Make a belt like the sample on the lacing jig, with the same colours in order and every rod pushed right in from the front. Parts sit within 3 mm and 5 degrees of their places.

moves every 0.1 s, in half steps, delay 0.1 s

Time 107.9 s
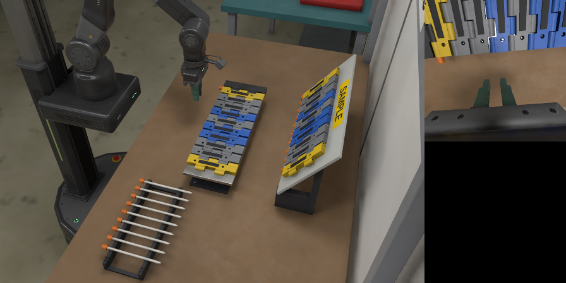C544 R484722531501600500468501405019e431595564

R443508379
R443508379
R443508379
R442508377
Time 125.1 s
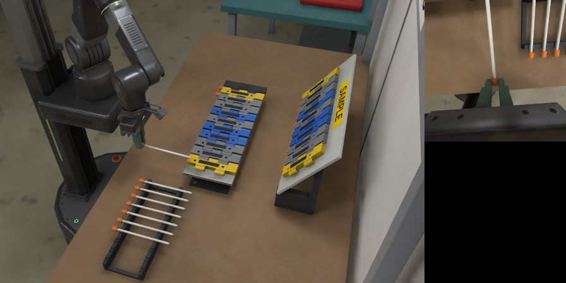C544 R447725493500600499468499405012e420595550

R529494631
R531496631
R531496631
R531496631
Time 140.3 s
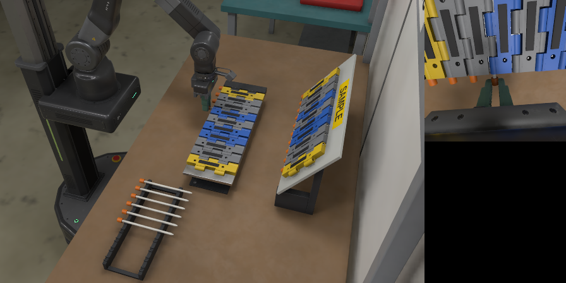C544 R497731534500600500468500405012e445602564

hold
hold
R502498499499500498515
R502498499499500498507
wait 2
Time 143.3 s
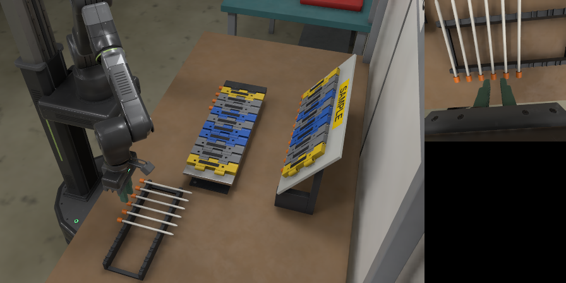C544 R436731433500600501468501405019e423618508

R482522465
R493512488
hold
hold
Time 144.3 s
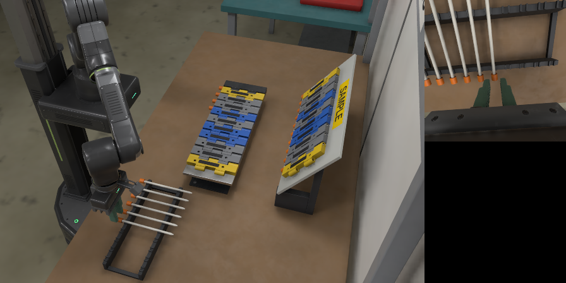C544 R434734429500600500468500405019e423622504

hold
R499510502
R499522502
R499526502
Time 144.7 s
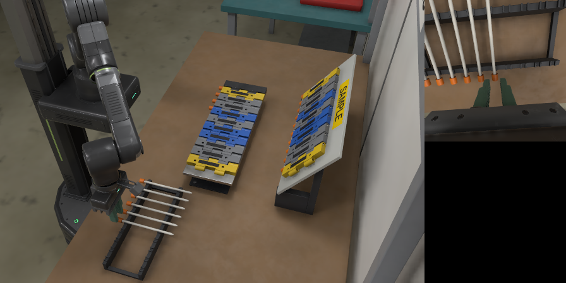C544 R434736429500600500468500405019e423623503

R499522502
R499514502
hold
hold
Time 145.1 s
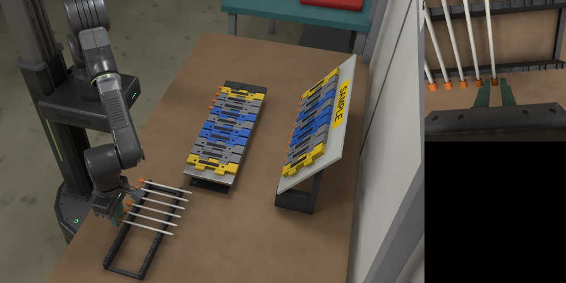C544 R434740429500600500468500405019e423624502

R499498504500500500481
hold
hold
hold
hold
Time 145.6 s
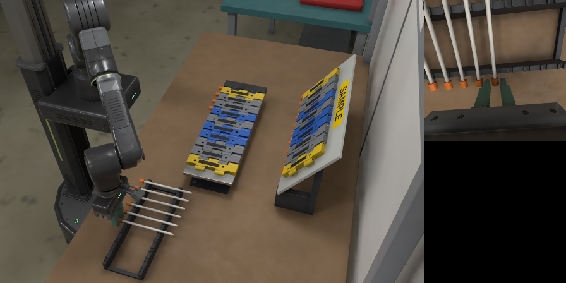C544 R434740429500600500468500405012e423624502

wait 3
R501470512
R505442528
R513434563
R517446595
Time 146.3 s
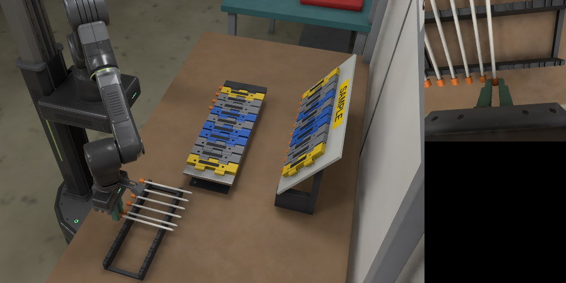C544 R435732433500600500468500405012e423617509

R520464615
R522482622
R523492626
R524494628
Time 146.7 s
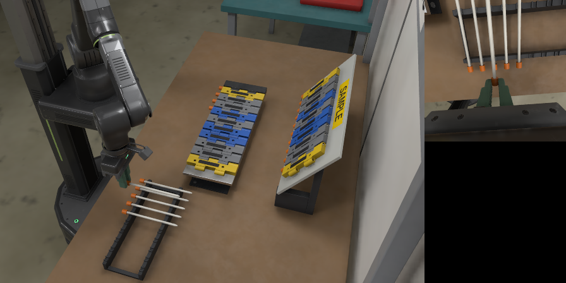C544 R440726460500600500468500405012e422605527

R524494628
R524494628
R524494628
R524494628
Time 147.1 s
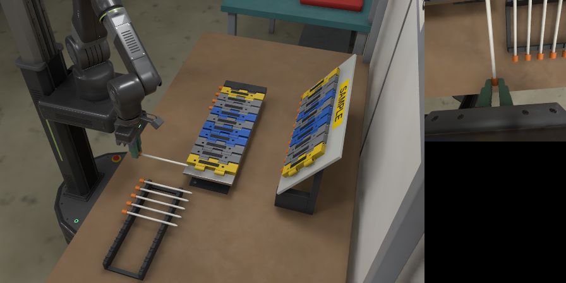C544 R445725487500600499468499405012e421597544

R523494626
R523494626
R526496628
R525498626
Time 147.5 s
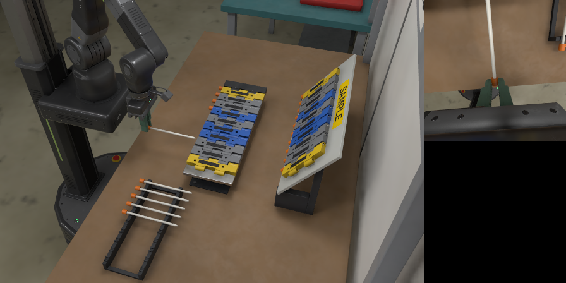C544 R450724514500600499468499405012e417592560

R526508619
R526518607
R524530576501500498500
R520536542
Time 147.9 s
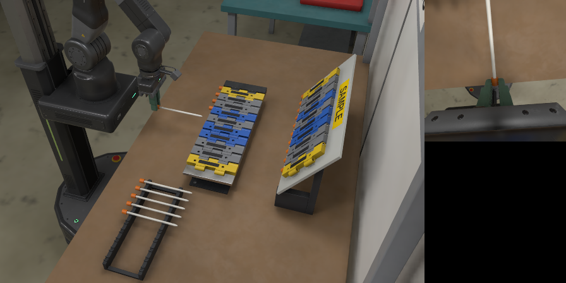C544 R455728536500600499468499405012e417591569

R512526515
hold
R500500500
hold
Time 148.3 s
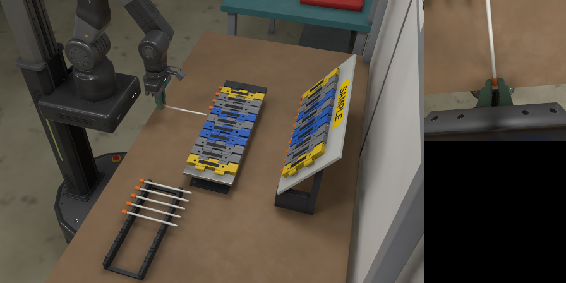C544 R457731538501600500468500405012e421592568

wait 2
R500500500
R501500498
hold
R500500500
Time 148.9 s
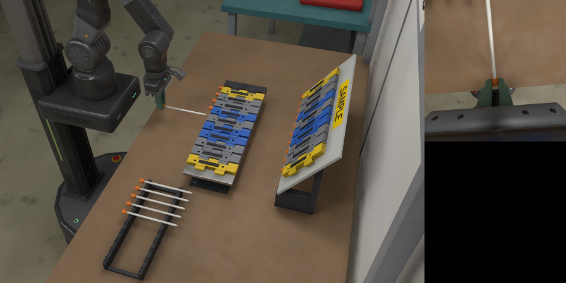C544 R457731538501600500468500405012e422592568

hold
hold
R504500499
R512500497
R519500493
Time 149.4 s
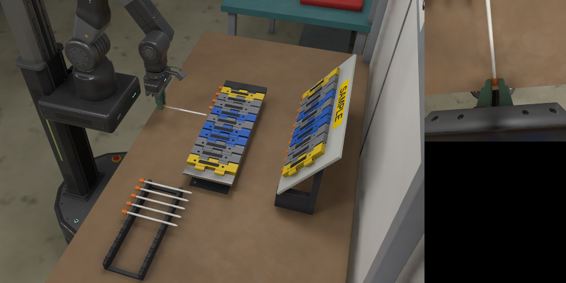C544 R458731538501600500468500405012e422592567

R527500491
R538500488
R553498482
R568500476
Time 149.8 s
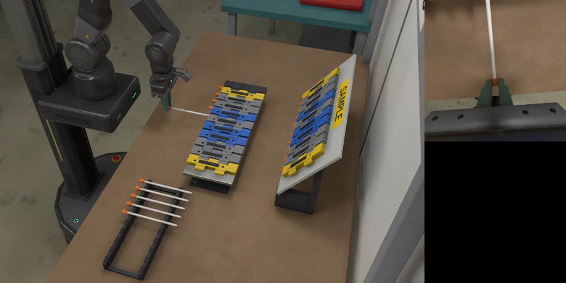C544 R465731535500600500468500405012e428594566

R578500473
R580500473
R580498473
R574498476
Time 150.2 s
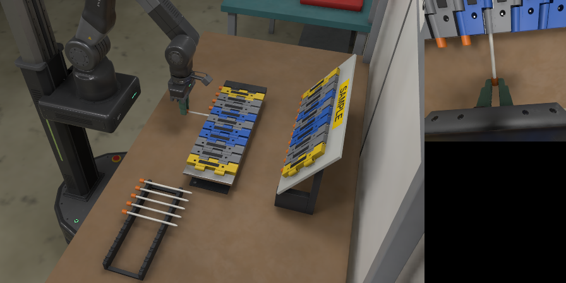C544 R481731530500600500468500405012e438599562

R565500479
R547500483
R530498490
R514498496
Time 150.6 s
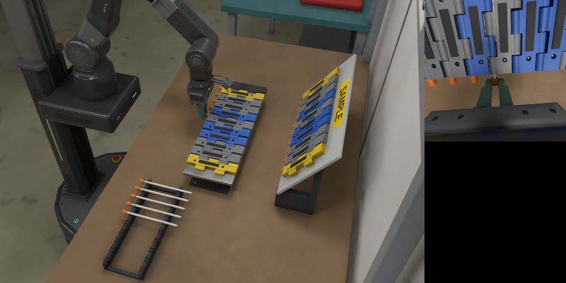C544 R494731525500600500468500405012e445602560

hold
hold
R504498499499498498514
R504498499499498498507
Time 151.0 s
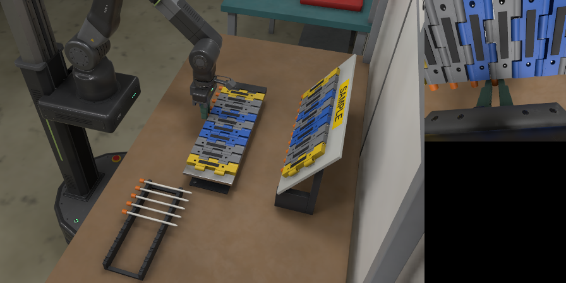C544 R494731525500600500468500405013e445602560

hold
hold
hold
hold
R485490504
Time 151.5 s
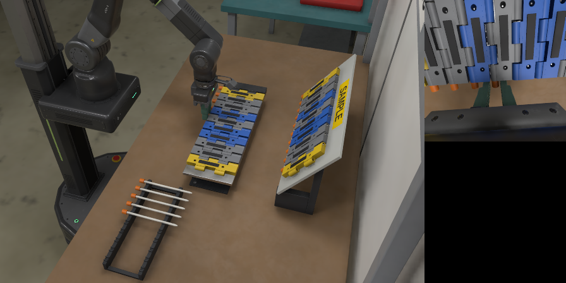C544 R495731525500600500469500405019e445602560

R463474510
R442462499
R428462478
R427476445
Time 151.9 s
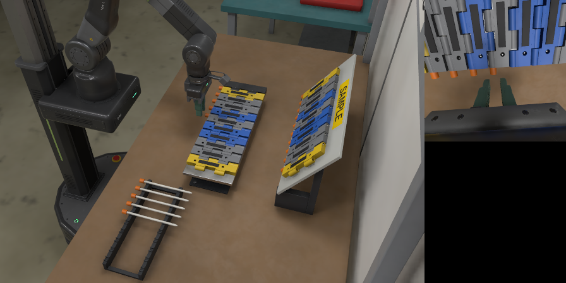C544 R484725524501600500469500405019e435597561

R434492414
R439504396
R442508391
R441510389
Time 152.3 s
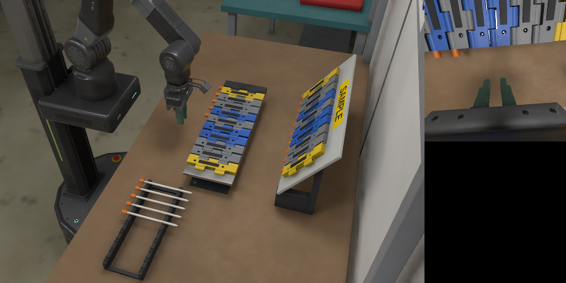C544 R473724506501600500469501405019e431598552

R441508389
R441508389
R441508389
R443508389499502502500
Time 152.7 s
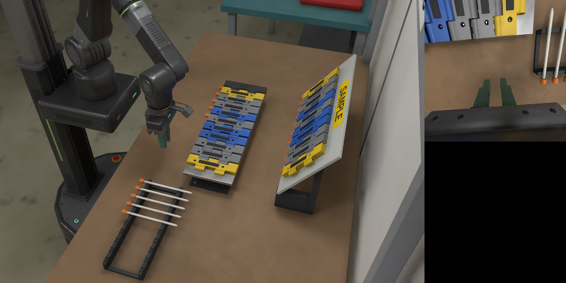C544 R460726483501600501469501405019e429602538

R443508389
R442508391
R442508391
R443508393
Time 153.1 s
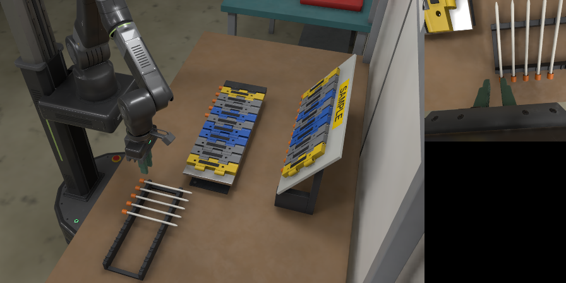C544 R448728459500600501468501405019e427609523

R445510395
R452516411
R467524438
R481522468
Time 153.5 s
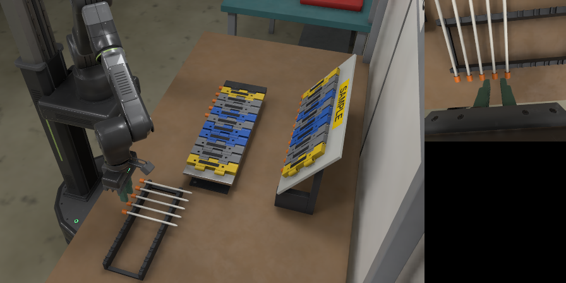C544 R438731438500600501468501405019e424617510

R493510489
hold
hold
hold
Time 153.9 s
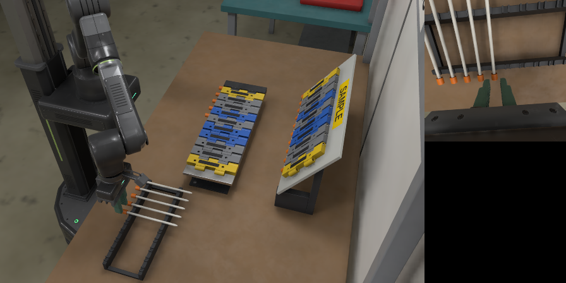C544 R436734435500600500468500405019e424618508

hold
hold
R499498504
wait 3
R499508502
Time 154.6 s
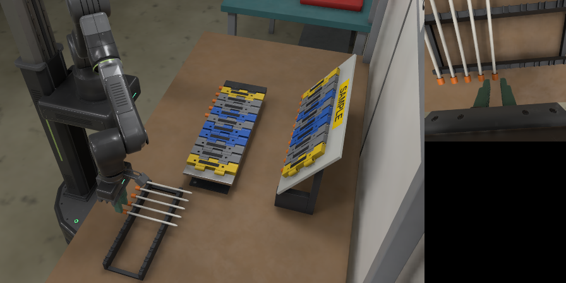C544 R436734436500600500468500405019e424618508

R499520502
R499526502
R499524502
R499516502
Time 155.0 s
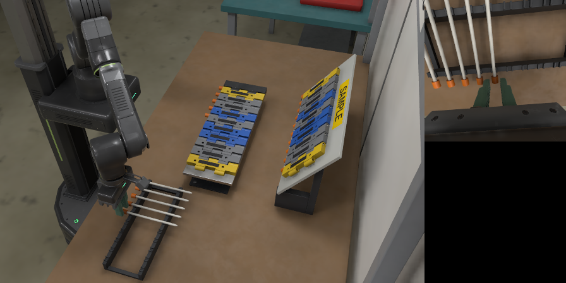C544 R436739436500600500468500405019e424621506

hold
hold
R499496502499500498481
hold
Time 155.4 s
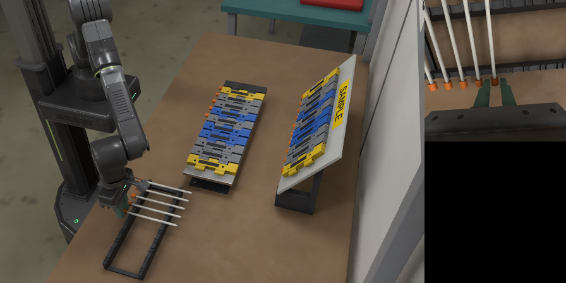C544 R436739436500600500468500405019e424621506

hold
hold
hold
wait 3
R501472512
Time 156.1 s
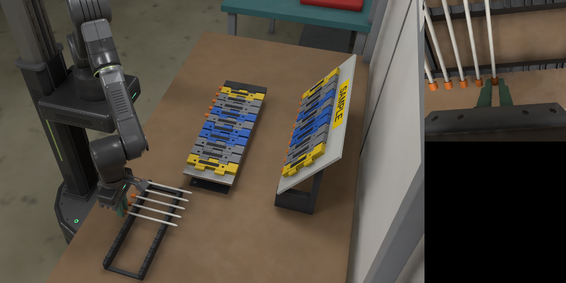C544 R436739436500600500468500405012e424621506

R503446526
R510436560
R514446591
R518462613
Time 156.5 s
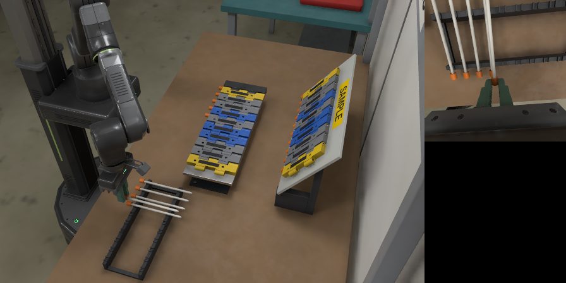C544 R438728447501600500468500405012e423611518

R518480621
R520490623
R521492625
R521494627
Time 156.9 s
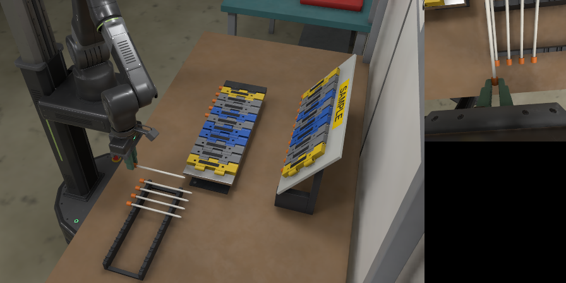C544 R442725473500600499468500405012e422600535

R519494625
R521494625
R521494625
R521494625
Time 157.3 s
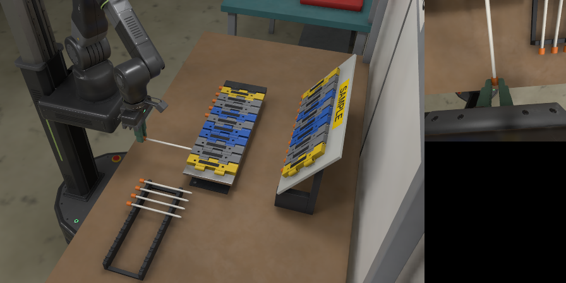C544 R447724499500600499468499405012e419594552

R521496625
R523508618
R523520603
R522530573
